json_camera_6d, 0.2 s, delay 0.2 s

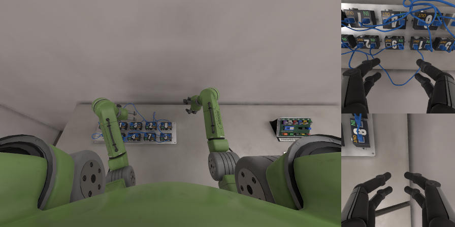R 132 -48 794, -23 14 96, 3 -99 16, 28, tips 19 -22 146, 18 21 147, -18 22 147, -18 -21 147. L -282 22 730, 0 18 98, -100 0 0, 79, tips 18 47 147, 18 -47 147, -18 -48 147, -18 48 147. Base. Head 0 60. Camera 839, 0 -49 -87
{"right": {"position": [0.132, -0.048, 0.794], "rotation": [-0.974, -0.068, -0.218, 0.034, -0.987, 0.156], "gripper": 0.028, "thumb": [0.019, -0.022, 0.146], "index": [0.018, 0.021, 0.147], "middle": [-0.018, 0.022, 0.147], "ring": [-0.018, -0.021, 0.147]}, "left": {"position": [-0.282, 0.022, 0.730], "rotation": [-0.004, 0.984, -0.177, -1.000, -0.004, -0.003], "gripper": 0.079, "thumb": [0.018, 0.047, 0.147], "index": [0.018, -0.047, 0.147], "middle": [-0.018, -0.048, 0.147], "ring": [-0.018, 0.048, 0.147]}, "base": [0.000, 0.000, 0.000], "head": [-0.001, 1.052]}

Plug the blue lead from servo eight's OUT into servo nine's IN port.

{"right": {"position": [0.136, -0.037, 0.792], "rotation": [-0.925, -0.323, -0.202, 0.249, -0.914, 0.321], "gripper": 0.068, "thumb": [0.019, -0.044, 0.146], "index": [0.018, 0.044, 0.147], "middle": [-0.018, 0.044, 0.147], "ring": [-0.018, -0.044, 0.147]}, "left": {"position": [-0.343, 0.075, 0.707], "rotation": [0.137, 0.988, -0.069, -0.983, 0.144, 0.115], "gripper": 0.099, "thumb": [0.018, 0.057, 0.147], "index": [0.018, -0.057, 0.147], "middle": [-0.018, -0.057, 0.147], "ring": [-0.018, 0.058, 0.147]}, "base": [0.000, 0.000, 0.000], "head": [-0.003, 1.053]}
